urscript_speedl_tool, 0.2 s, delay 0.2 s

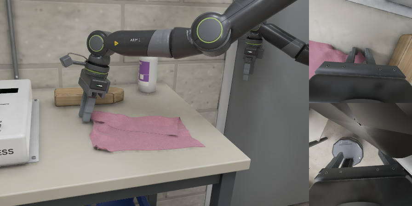R 418 352 1281, 0 100 0, 45 0 90, 110. L -178 370 819, -23 97 -11, -44 0 90, 29. Camera 1207, 2 37 93, 100 -6 0

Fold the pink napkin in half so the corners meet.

speedl(in_tool([0.000, 0.000, 0.000, 0.00, 0.00, 0.00]), a=5) # right
rq_move(0) # right
speedl(in_tool([0.000, 0.000, 0.000, 0.00, 0.00, 0.00]), a=5) # left
rq_move(240) # left
